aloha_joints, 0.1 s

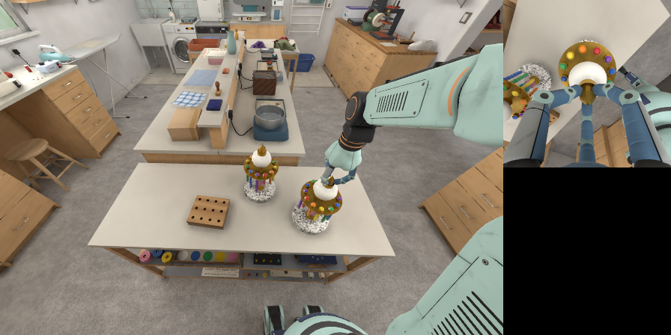R joints 7 6 110 1 56 167, 406 -51 284, 0 0 -100, -100 -8 0, 20, tips 0 -17 146, 16 9 146, -16 9 147. Torso joints 274. Base. Camera 51 210 742, 66 0 -75, 0 -100 0
[0.127, 0.101, 1.917, 0.021, 0.984, 2.920, 0.14, 0.000, -0.017, 0.146, 0.016, 0.009, 0.146, -0.016, 0.009, 0.147, 0.274, 0.000, 0.000, 0.000]

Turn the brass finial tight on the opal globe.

[0.127, 0.100, 1.916, 0.021, 0.987, 2.903, 0.04, 0.000, -0.013, 0.144, 0.010, 0.006, 0.143, -0.010, 0.006, 0.144, 0.274, 0.000, 0.000, 0.000]
